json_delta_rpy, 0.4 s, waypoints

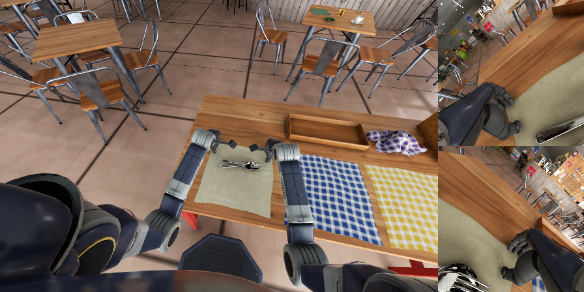R 547 -125 16, 3 0 -100, 100 0 3, 36, tips 15 21 125, 21 73 126, 4 72 125, -12 73 122, -28 75 109. L 548 122 16, 3 0 -100, -100 0 -3, 36, tips 15 -22 124, 21 -72 125, 4 -73 125, -12 -73 122, -27 -75 109. Base. Head 12 54. Camera 104 15 661, 57 12 -81, 20 -98 0

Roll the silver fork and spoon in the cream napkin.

{"right": {"position": {"x": -0.4, "y": -0.2, "z": -2.9}, "grip": 0.26, "thumb": {"thumb_x": 0.4, "thumb_y": 10.0, "thumb_z": -1.8}, "index": {"index_x": 0.0, "index_y": -6.2, "index_z": -1.0}, "middle": {"middle_x": 0.0, "middle_y": -2.9, "middle_z": -0.5}, "ring": {"ring_x": 0.0, "ring_y": -6.9, "ring_z": 0.0}, "little": {"little_x": -0.1, "little_y": -7.2, "little_z": 0.0}}, "left": {"position": {"x": -0.3, "y": -0.1, "z": -1.6}, "grip": 0.09, "thumb": {"thumb_x": 1.1, "thumb_y": -19.7, "thumb_z": -4.4}, "index": {"index_x": 0.0, "index_y": 10.5, "index_z": -2.1}, "middle": {"middle_x": -0.5, "middle_y": 5.7, "middle_z": -1.0}, "ring": {"ring_x": 0.0, "ring_y": 5.9, "ring_z": 0.0}, "little": {"little_x": -0.1, "little_y": 6.5, "little_z": 0.0}}, "base": {"forward": 0.1, "left": -0.1, "turn_left": 0.0}, "head": {"pan": -0.1, "tilt": 0.0}}
